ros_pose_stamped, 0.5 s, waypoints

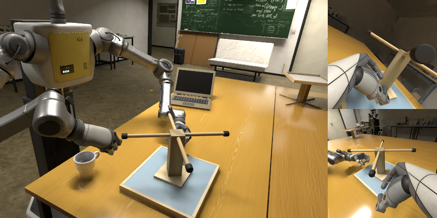R 531 -218 196, -30 51 -81, 89 45 -5, 5, tips 17 35 122, 18 66 124, 6 47 80, -11 43 72. L 649 58 107, -8 -95 -29, -97 14 -18, 9, tips 17 -32 122, 18 -69 124, 7 -47 80, -11 -43 71. Base. Camera 997 -679 612, -44 81 -39, 87 50 5
right_pose: {position: {x: 0.5312, y: -0.2181, z: 0.1958}, orientation: {x: -0.505, y: -0.805, z: -0.144, w: 0.275}}
right_gripper: {position: 0.0053}
right_thumb: {thumb_x: 0.0171, thumb_y: 0.0351, thumb_z: 0.1220}
right_index: {index_x: 0.0184, index_y: 0.0664, index_z: 0.1241}
right_middle: {middle_x: 0.0065, middle_y: 0.0468, middle_z: 0.0798}
right_ring: {ring_x: -0.0108, ring_y: 0.0433, ring_z: 0.0718}
left_pose: {position: {x: 0.6494, y: 0.0580, z: 0.1074}, orientation: {x: 0.485, y: -0.641, z: 0.441, w: 0.399}}
left_gripper: {position: 0.0092}
left_thumb: {thumb_x: 0.0167, thumb_y: -0.0322, thumb_z: 0.1222}
left_index: {index_x: 0.0183, index_y: -0.0686, index_z: 0.1241}
left_middle: {middle_x: 0.0071, middle_y: -0.0467, middle_z: 0.0798}
left_ring: {ring_x: -0.0108, ring_y: -0.0433, ring_z: 0.0713}
base: {forward: 0.0000, left: 0.0000, turn_left: 0.000}

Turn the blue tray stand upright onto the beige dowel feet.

right_pose: {position: {x: 0.4472, y: -0.2635, z: 0.1601}, orientation: {x: -0.491, y: -0.799, z: -0.176, w: 0.298}}
right_gripper: {position: 0.0052}
right_thumb: {thumb_x: 0.0170, thumb_y: 0.0344, thumb_z: 0.1225}
right_index: {index_x: 0.0183, index_y: 0.0662, index_z: 0.1241}
right_middle: {middle_x: 0.0063, middle_y: 0.0474, middle_z: 0.0798}
right_ring: {ring_x: -0.0108, ring_y: 0.0436, ring_z: 0.0721}
left_pose: {position: {x: 0.6636, y: 0.0274, z: 0.1014}, orientation: {x: 0.612, y: -0.408, z: 0.585, w: 0.342}}
left_gripper: {position: 0.0091}
left_thumb: {thumb_x: 0.0164, thumb_y: -0.0324, thumb_z: 0.1221}
left_index: {index_x: 0.0183, index_y: -0.0684, index_z: 0.1241}
left_middle: {middle_x: 0.0071, middle_y: -0.0468, middle_z: 0.0793}
left_ring: {ring_x: -0.0107, ring_y: -0.0434, ring_z: 0.0715}
base: {forward: 0.0000, left: -0.0001, turn_left: 0.000}
